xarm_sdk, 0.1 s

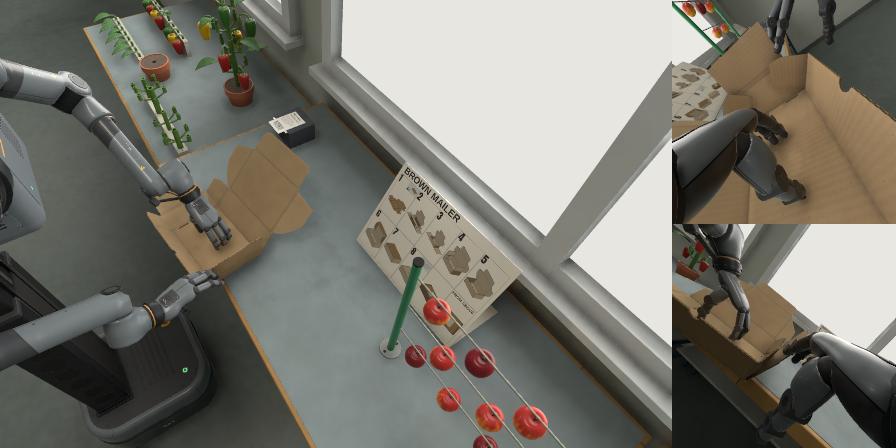R 319 -225 873, 49 13 -86, 84 21 51, 96, tips 17 -13 122, 29 108 123, 6 106 124, -18 107 121. L 419 -21 819, 1 -1 -100, -30 95 -1, 73, tips 18 -4 124, 28 -92 125, 6 -93 124, -17 -93 121. Base. Camera 325 -861 1895, 34 50 -80, 84 -54 2
right.set_servo_cartesian([319.2, -224.9, 873.0, 149.6, -0.5, 104.3])
right.set_gripper_position(850)
right.move_thumb(16.9, -12.8, 121.8)
right.move_index(29.3, 108.1, 122.6)
right.move_middle(5.6, 106.2, 124.5)
right.move_ring(-18.0, 107.0, 121.1)
left.set_servo_cartesian([419.1, -21.3, 819.1, -179.4, 0.3, -162.7])
left.set_gripper_position(643)
left.move_thumb(17.8, -3.7, 124.0)
left.move_index(27.7, -92.4, 125.0)
left.move_middle(5.6, -93.2, 124.5)
left.move_ring(-16.7, -92.7, 121.1)
base.move(0.0, 0.0, 0.0)

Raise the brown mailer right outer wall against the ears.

right.set_servo_cartesian([317.4, -222.6, 875.0, 148.9, -0.5, 103.8])
right.move_thumb(16.8, -12.7, 121.9)
right.move_index(29.2, 106.5, 122.9)
right.move_middle(5.6, 107.4, 124.3)
right.move_ring(-18.4, 107.5, 121.2)
left.set_servo_cartesian([415.9, -17.1, 809.0, -179.1, 0.0, -162.7])
left.set_gripper_position(676)
left.move_thumb(16.9, 0.3, 123.4)
left.move_index(27.6, -91.8, 125.0)
left.move_middle(5.6, -92.7, 124.5)
left.move_ring(-16.4, -93.3, 121.1)
base.move(0.1, 0.0, 0.0)
